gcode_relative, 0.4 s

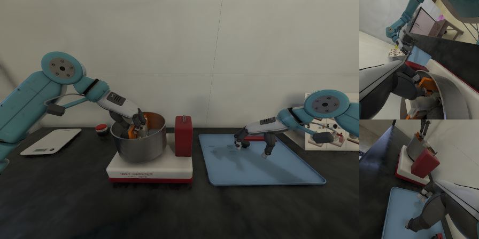R 511 -253 150, 0 0 -100, 54 84 0, 64, tips 15 7 125, 21 87 125, 4 86 125. L 531 157 226, 30 -1 -95, 6 100 1, 2, tips 16 -39 124, 21 -56 125, 5 -56 125. Base. Head 0 29. Camera 194 0 453, 87 0 -49, 0 -100 0

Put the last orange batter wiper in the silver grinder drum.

T2 G91 G1 X0.2 Y-0.1 Z-10.2 A0.0 B0.0 C0.0 S0.0
